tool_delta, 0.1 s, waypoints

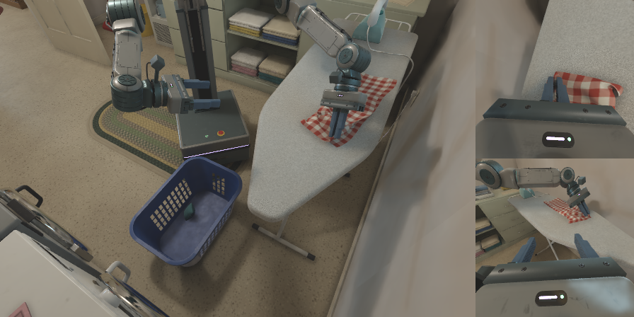R -92 446 585, 88 30 35, 37 -1 -93, 79. L 261 562 533, -19 75 -63, -68 36 64, 6. Camera 1469, -3 78 62, 100 4 0

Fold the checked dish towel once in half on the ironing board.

R500500501501500499500 L500500500500500500516
